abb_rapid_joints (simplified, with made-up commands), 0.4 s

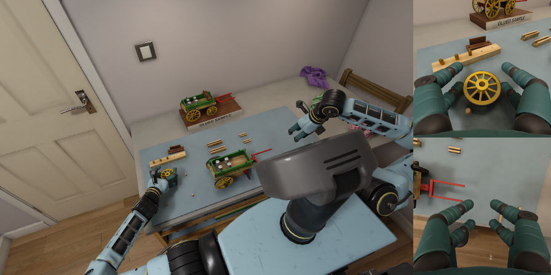R joints 147 90 -130 134 -89 86 -55, 401 -306 986, 34 6 -94, 17 -98 0, 24, tips 19 -20 131, 19 20 131, -19 20 131, -19 -20 131. L joints 0 75 -28 117 -160 8 -46, 525 250 850, 81 -46 -37, -50 -87 0, 58, tips 19 37 131, 19 -37 131, -19 -39 131, -19 39 131. Torso joints 626. Base. Camera -38 188 1629, 66 -16 -74, -33 -94 -8
T_ROB_R: MoveAbsJ [146.8,89.9,-129.6,134.1,-89.4,85.8,-55.4], v10, fine, tool0;
T_ROB_R: g_MoveTo 24.1;
T_ROB_R: Set_thumb [18.9,-20.3,131.0];
T_ROB_R: Set_index [18.6,20.0,131.3];
T_ROB_R: Set_middle [-18.6,19.6,130.9];
T_ROB_R: Set_ring [-18.6,-19.7,130.8];
T_ROB_L: MoveAbsJ [0.4,74.8,-28.1,117.3,-159.6,7.6,-46.1], v10, fine, tool0;
T_ROB_L: g_MoveTo 58.5;
T_ROB_L: Set_thumb [18.6,37.4,131.2];
T_ROB_L: Set_index [18.6,-37.2,131.2];
T_ROB_L: Set_middle [-18.6,-39.4,131.3];
T_ROB_L: Set_ring [-18.6,39.4,131.3];
Set_torso [625.9];
Set_base [0.0,0.0,0.0];

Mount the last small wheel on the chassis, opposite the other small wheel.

T_ROB_R: Set_thumb [18.9,-20.6,131.0];
T_ROB_R: Set_index [18.6,19.5,131.3];
T_ROB_R: Set_middle [-18.6,19.5,130.9];
T_ROB_R: Set_ring [-18.6,-19.2,130.8];
T_ROB_L: MoveAbsJ [-0.7,76.2,-25.5,118.9,-153.9,8.5,-50.0], v40, fine, tool0;
T_ROB_L: g_MoveTo 58.6;
T_ROB_L: Set_thumb [18.6,37.2,131.2];
T_ROB_L: Set_index [18.6,-37.3,131.2];
T_ROB_L: Set_middle [-18.6,-35.6,130.5];
T_ROB_L: Set_ring [-18.6,35.6,130.4];
Set_base [-0.1,0.0,0.0];
